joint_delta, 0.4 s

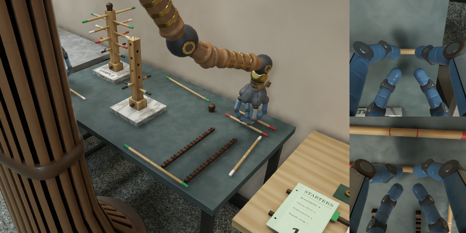R joints 18 28 17 45 -3 -73 116, 650 -490 807, 2 8 -100, -84 -54 -6, 32, tips 0 -25 179, 26 0 179, 0 26 179, -26 0 179. L joints -80 -33 79 77 34 -73 -65, 461 559 818, 0 0 -100, -55 84 0, 40, tips 0 30 179, 30 0 179, 0 -30 179, -30 0 179. Torso joints 657. Camera -573 -857 1657, 70 44 -56, 53 -84 1

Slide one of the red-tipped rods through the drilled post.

R442476489539488494566501t500500500i500500500m500500500r501500500 Lt500500500i500500500m500499500r500500500
